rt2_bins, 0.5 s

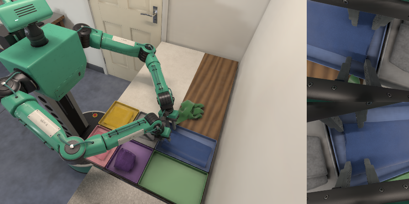R 744 8 54, 33 18 -93, 94 1 34, 29. L 742 95 55, 34 -17 -93, -94 -2 -34, 28. Base. Camera 881 -453 1013, -26 55 -79, 90 43 0

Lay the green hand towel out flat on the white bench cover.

0 132 128 142 128 141 128 189 132 127 143 127 142 128 189 128 128 128
